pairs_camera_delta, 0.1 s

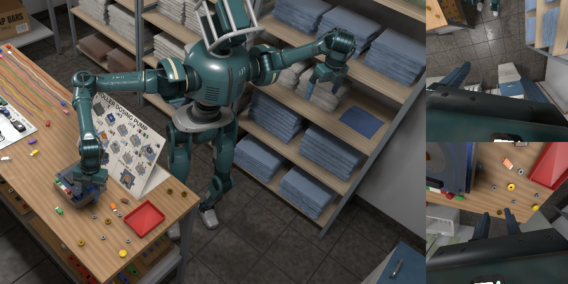R -448 196 1384, -16 82 55, 98 20 0, 32. L 392 -177 1363, -13 68 72, 91 -22 36, 110. Base. Camera 2206, 12 -68 -72

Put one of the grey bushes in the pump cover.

R: position x=-2 y=+8 z=+10 rotation rx=+1.0 ry=+3.4 rz=+2.8 | L: position x=+0 y=+0 z=+0 | base forward=+0 left=+0 turn_left=+0.0
